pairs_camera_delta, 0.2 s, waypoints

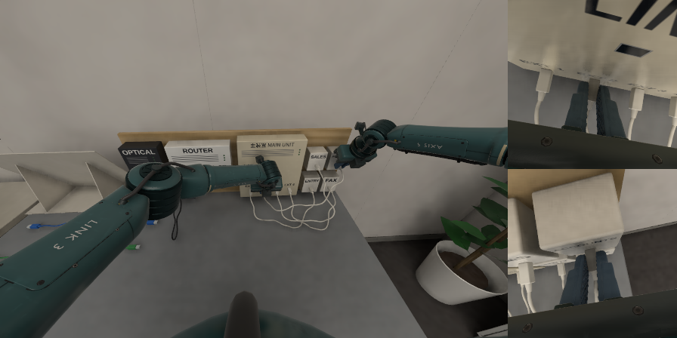R 326 -14 642, -3 37 93, 100 -4 5, 12. L 42 90 699, -2 38 93, 100 -4 3, 12. Base. Camera 1336, 0 -80 -60

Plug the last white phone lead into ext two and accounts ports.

R: position x=+0 y=-1 z=+2 grip=+19 | L: position x=-1 y=-1 z=+2 rotation rx=+0.0 ry=-0.4 rz=-0.3 grip=+19 | base forward=+0 left=+0 turn_left=+0.0
